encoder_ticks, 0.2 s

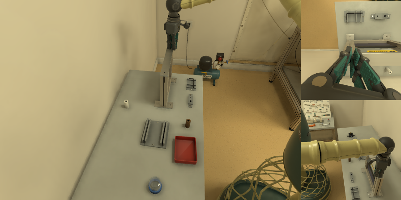R joints 131 52 42 90 114 77 32, 786 -448 259, 0 0 -100, 12 99 0, 8. Torso joints 631. Base. Camera 530 510 799, 28 -65 -71, -93 -36 -3
3538,2641,2525,3074,3348,2928,2409,8,631,0,0,2048

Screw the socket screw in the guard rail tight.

3556,2621,2490,3074,3371,2907,2703,0,631,0,0,2048
